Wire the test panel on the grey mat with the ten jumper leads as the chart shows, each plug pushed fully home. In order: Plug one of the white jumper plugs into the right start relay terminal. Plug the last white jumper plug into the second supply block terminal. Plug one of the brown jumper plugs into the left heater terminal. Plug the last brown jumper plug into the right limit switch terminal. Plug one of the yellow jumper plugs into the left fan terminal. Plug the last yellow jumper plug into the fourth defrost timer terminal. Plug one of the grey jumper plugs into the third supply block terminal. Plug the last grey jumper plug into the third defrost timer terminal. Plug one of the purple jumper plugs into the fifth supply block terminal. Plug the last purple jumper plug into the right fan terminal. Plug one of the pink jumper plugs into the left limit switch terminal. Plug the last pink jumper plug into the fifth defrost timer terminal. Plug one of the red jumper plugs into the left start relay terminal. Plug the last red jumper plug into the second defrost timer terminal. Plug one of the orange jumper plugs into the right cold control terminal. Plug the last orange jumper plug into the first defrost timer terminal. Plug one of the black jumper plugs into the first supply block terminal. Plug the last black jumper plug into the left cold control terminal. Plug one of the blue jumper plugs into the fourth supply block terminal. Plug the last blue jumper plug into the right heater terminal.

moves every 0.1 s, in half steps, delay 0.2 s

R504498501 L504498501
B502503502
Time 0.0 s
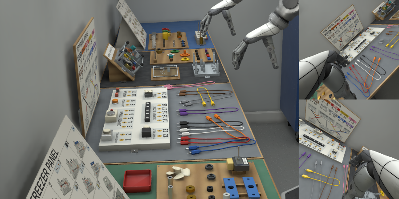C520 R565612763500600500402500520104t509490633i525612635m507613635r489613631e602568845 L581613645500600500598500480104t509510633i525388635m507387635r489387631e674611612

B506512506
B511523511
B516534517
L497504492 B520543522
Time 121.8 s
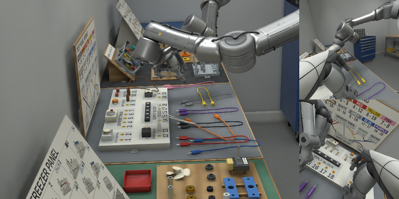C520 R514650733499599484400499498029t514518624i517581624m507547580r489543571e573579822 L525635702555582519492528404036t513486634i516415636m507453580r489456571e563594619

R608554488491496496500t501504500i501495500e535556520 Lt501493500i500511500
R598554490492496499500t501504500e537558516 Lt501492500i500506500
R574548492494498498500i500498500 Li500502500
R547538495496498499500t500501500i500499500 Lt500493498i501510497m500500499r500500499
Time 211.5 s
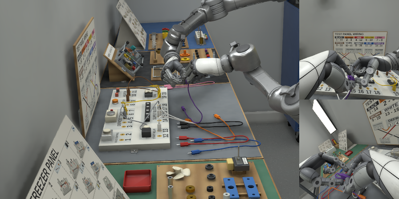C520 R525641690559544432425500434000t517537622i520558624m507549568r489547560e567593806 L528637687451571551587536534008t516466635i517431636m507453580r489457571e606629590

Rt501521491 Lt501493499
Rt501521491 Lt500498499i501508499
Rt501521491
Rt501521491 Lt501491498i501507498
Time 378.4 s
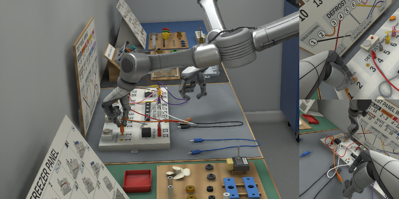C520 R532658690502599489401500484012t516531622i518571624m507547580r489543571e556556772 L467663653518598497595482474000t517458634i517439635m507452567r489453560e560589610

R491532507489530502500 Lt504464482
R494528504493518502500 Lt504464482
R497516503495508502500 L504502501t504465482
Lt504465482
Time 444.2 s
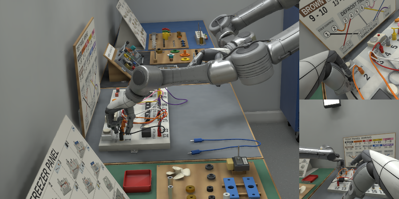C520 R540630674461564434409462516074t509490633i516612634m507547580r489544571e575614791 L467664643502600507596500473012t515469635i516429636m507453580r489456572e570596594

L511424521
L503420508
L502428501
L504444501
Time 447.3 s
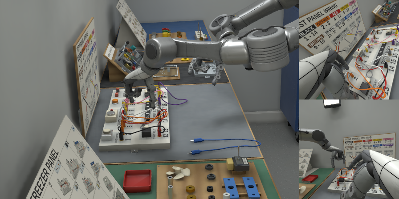C520 R540630674461564434409462516048t511507634i517596636m507547580r489544571e575614791 L488642646506599510580501440047t511495634i517411631m507453580r489456572e577582576

Rt502509500i500489500 L586546493506554490500t502490492i501510498
Rt501508500i499489500 L585548492504554489500t502490496i501505500
Rt501507500i500489500 L583550491504554491500t501492499i500505500
Rt501507500i500495500 L576550493502550490500i500504500
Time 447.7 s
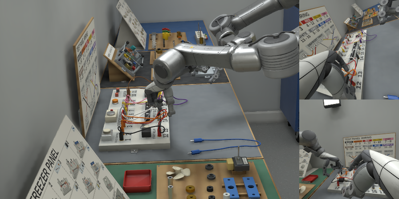C520 R540630674461564434409462516030t513519634i517582636m507547580r489544571e575614791 L507652644515598510551500414028t514482623i517423623m507453580r489456572e583586571

Rt501508500i500494500 L563546497502544490500t501496500
Rt500505499i501491498m500500499 L548542499501532492500
Rt500499500i500498500m499500500 L530534499500520496500t500500499e492516514
Rt500501500i500501500 L517520500499510497500t500497499i501504499m500500499r500500499
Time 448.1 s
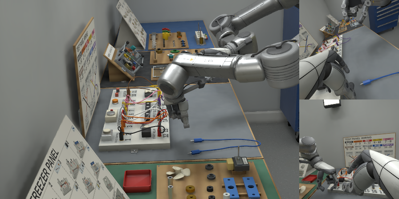C520 R540630674461564434409462516015t515528634i516573636m507547580r489544571e575614791 L523663642523597504516500401017t516474622i518429623m507453580r489456572e585592572

Rt500506499i500495499 Lt500499500i500501500m499500500r499500500
Rt501518495i502483494m500500497r500500497 Li500501500r499500500
Rt500500501i499502500m501500500r500500501 Lt500496500i500503499m500500499r500500499
Rm500500501r500500501 Lt500498500i499499500m500500501r501500500
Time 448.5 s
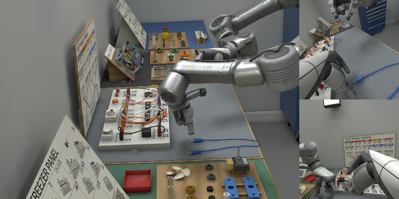C520 R540630674461564434409462516012t515530634i517569635m506547580r489544571e575614791 L527668641526597502507500400014t516472622i518431623m507453579r489456571e584594573

Rm500500502
L504500501i500498501
Rt500499500 L512516502
L520534503500498500500
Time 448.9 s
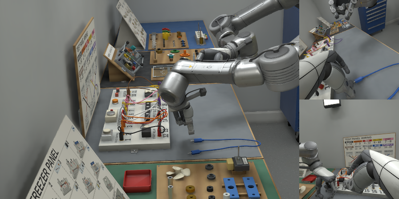C520 R540630674461564434409462516009t516532635i516569635m507547580r489544571e575614791 L527668641526597502507500400011t516469622i518430623m507453580r490456571e584594573

L518538505
L512536502
L506526502
L504516501
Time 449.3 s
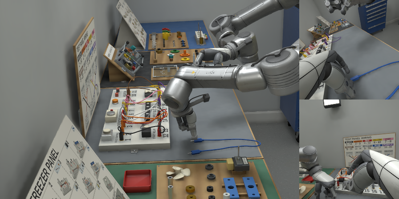C520 R540630674461564434409462516010t515532635i516569635m507547580r489544571e575614791 L529674642526597502508500400012t516469622i518429624m506453580r490456571e586598573

L504508501
hold
hold
Lt501497500i500503500
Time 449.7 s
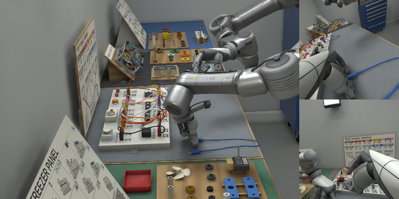C520 R540630674461564434409462516010t515532635i516569635m507547580r489544571e575614791 L530678642526597502508500400012t516469622i518430624m506453580r490456571e586600574

Lt501496500i500505500
Lt501496500
Lt500496500i500505500
Lt501496500i501505500
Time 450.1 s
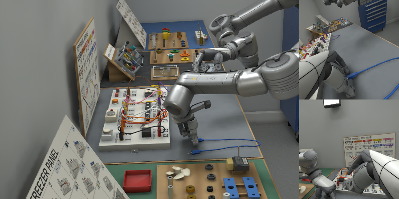C520 R540630674461564434409462516010t515532635i516569635m507547580r489544571e575614791 L530678642526597502508500400008t517467622i518431624m506453580r490456571e586600574

Lt501496500i501505500
Lt501496500i501505500
Lt500499500i500502499
Lt500496498i500505497m500500498r500500498
L502500501t500496498m500500497r500500497
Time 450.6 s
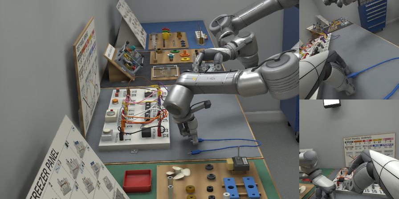C520 R540630675461564434409462516010t515532635i516569635m507547580r489544571e575614791 L530678642526597502508500400001t518462622i519436624m506453580r490456571e586600574

Lt501495499i501505498m500500496r500500497
Lt500495499m500500497r500500497
Lt500495499m500500497
Lt500496499m500499498r499499498
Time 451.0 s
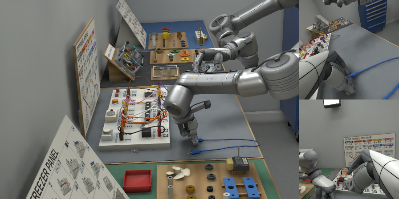C520 R540630674461564434409462516010t515532635i516569635m507547580r489544571e575614791 L530678642526597502508500400000t518462622i519437623m507453577r490456568e586600574

hold
hold
R503494499 L502492501
R504490495 L502484501m500500501r500500501
R506494490500502500500 L503474503500498500500t500496499
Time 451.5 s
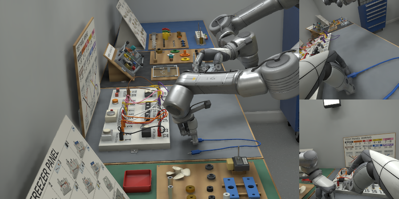C520 R540630674461564434409462516010t515532635i516569635m507547580r489544571e575614791 L530678642526597502508500400001t518461622i519437623m507452574r489455566e586600574

R508500484500504500500 L503468503500494496500t500495499i500504499
R510508480 L501466503502486488500t500494498i500505498
R509512478502504501500e495510468 L499464502503478480500t501493498i501506498m500500498r500500498e491484501
R505516476502504501500e495510464 L497460501506470474500t500492497i501508497m500500497r500499497e494482500
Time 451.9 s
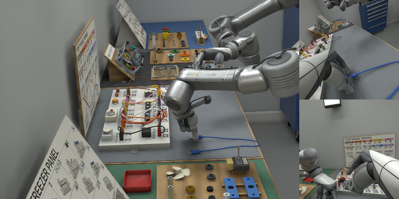C520 R540629672461564434409462517010t515532635i516569635m507547580r489544571e574615787 L530674642527596503510500401000t518460622i519438623m507453575r489455566e587598572

R503518475500504500500e498512467 L497456503508466469500t500492497m500500497
R502518479501504498500 L500454504510464468500t501490496i502509496m500500497r500499497
R500514483501504498500 L502452505512462468500t501490496i502509496m500500497
R498510489 L503454508516462470500t501489495i502510495m500499497r500499498
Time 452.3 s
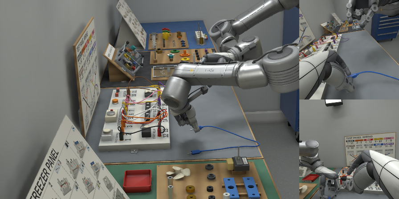C520 R541633667459565436410462519010t515532635i516569635m507547580r489544571e574618780 L530665642543589514530500405000t518460622i519439624m507453572r489454564e586594571

R498508493 L505456510518462470500t501488495i502511495
R499504497 L506458513519462473500t501487495i502512494
L509460516521462474500t501486494i501513493m500500501
L512466520522462476500t501486494i501513493r500501500e531498475
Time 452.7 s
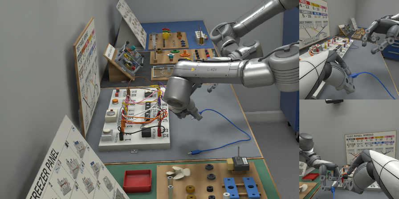C520 R540636663458565437410462521010t515532635i516569635m507547580r489544571e574620776 L531655645555575537556500417000t518460622i520439624m507452568r489453561e590593567

L514472525523464479500t502485493i503514493r500501501
L516482525522470483500t502484493m500500501
L516494521518478488500t502483492i503515492
Lt502483492i502516491
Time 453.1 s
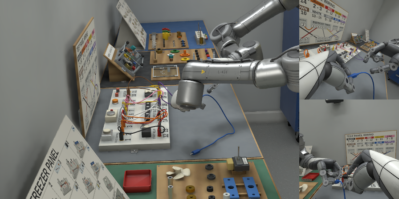C520 R540636663458565437410462521010t515532635i516569635m507547580r489544571e574621776 L532647650552557563577500436000t518460622i519439624m507452569r489454561e597592561

L504500506503496499500t502482492i502517491
Rt500501499 Lt501487494i500512494m500500498r500499499
Lt501490496i500509496r500499498
Lt501490496
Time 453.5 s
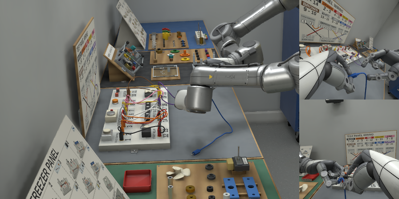C520 R540636663458565437410462521011t515531635i516569635m507547580r489544571e574621776 L534646653548549572583500444000t518460622i521439624m507452570r489454562e601594560

Lt501490496
L503498503t501490496
hold
hold
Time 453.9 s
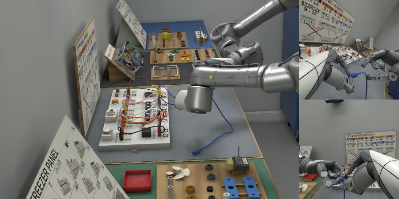C520 R540636663458565437410462521010t515532634i516569635m507547580r489544571e574621776 L534646653548549573583500445000t518460623i520439624m507452568r489453560e601594560

L503498503
hold
Rt500500501
R498502493504504501500
R493508478510508502500
R488516470513508501500t500501500e489498451
R485522473e492498465
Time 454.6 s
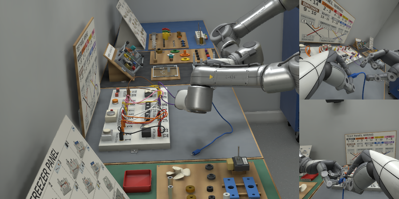C520 R540637662457566439410461522011t515531635i516569635m507547580r489544571e574621775 L534646653548549573583500445000t518460623i520439624m507452568r489453560e601594560

R488522482t500502499 Lt502489495i501510495
R490516492 Lt502487494i502512494
R495508496 L505496504500500500500t502488495i502511495
Lt502490496i501509496
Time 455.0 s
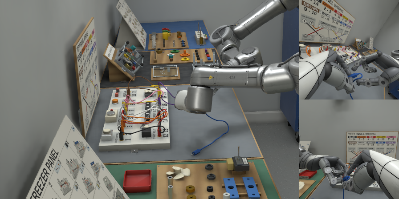C520 R536642656455569443411461522011t515531634i516569635m507547580r489544571e573621767 L534646653548549573583500445000t518460623i519439624m507452568r489453560e601594560

Rt500501500i500501501 Lt501489495i500510495
Lt502487494i501512494
Lt502490495i502509496
hold
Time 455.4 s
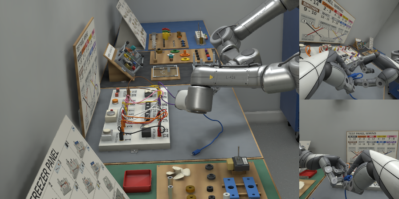C520 R536642656455569443411460522010t515532634i516569635m507547580r489544571e573622766 L534646653548549573583500445000t518460623i519439624m507452568r489453560e601594560

hold
Rt500502500i500498500 Lt502486494i502512494
Rt501505500i500495500 Lt502484493i502514493
Ri501494500 Lt502482492i502516492
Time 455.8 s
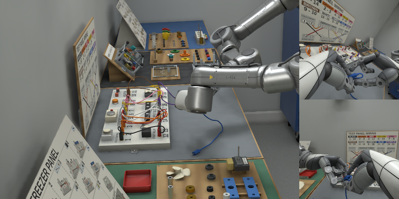C520 R536642656455569443411460522010t515532634i517569636m507547580r489544571e573622766 L534646653548549573583500445000t518460622i520439624m507452568r489453560e601594560

Rt501505500i501493500 Lt503480491i503517490
Rt501506500i501492500 Lt503479489i503519488
Rt501506500i501491499 Lt503478489
Rt500501500i501490499 Lt503478489i504519489
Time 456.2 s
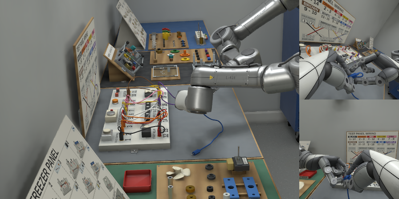C520 R536642656455569443411460522005t516535635i517565637m507547580r489544571e573622766 L534646653548549573583500445000t518460623i519439624m507452568r489453560e601594560

Ri501490498 Lt503478489
Rt501504499i501492498 Lt503478489
Rt502519494i503481493m500500498r500500499 Lt503478489
Rt504533487i506469485m500500496r500500497 Lt503478489
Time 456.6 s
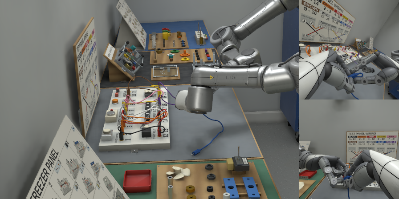C520 R536642656455569443411460522003t516535635i517561637m507547580r489544571e573622766 L534646653548549573583500445000t518460623i519439624m507452568r489453560e601594560

Rt506543480i509461477r500500497 Lt503478489
Rt506542480m500500497r500500497 Lt503478489
Rt505541480m500500497r500500497 Lt503478489
R503500499t505541480m500500497r500500497 Lt503478489
